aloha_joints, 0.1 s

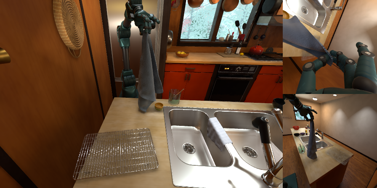R joints -28 -13 77 5 64 -12, 413 190 1479, 71 34 -61, 48 39 78, 0, tips 0 -9 142, 35 78 145, 12 8 145, -12 9 146, -35 77 145. Camera 1212 213 1552, -85 -5 -52, -7 100 0
[-0.493, -0.226, 1.344, 0.095, 1.112, -0.204, 0.00, 0.000, -0.009, 0.142, 0.035, 0.078, 0.145, 0.012, 0.008, 0.145, -0.012, 0.009, 0.146, -0.035, 0.077, 0.145]

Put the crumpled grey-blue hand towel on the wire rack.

[-0.413, -0.209, 1.423, 0.066, 1.061, -0.236, 0.00, 0.000, 0.000, 0.139, 0.035, 0.077, 0.146, 0.012, 0.001, 0.142, -0.012, 0.001, 0.142, -0.035, 0.077, 0.146]
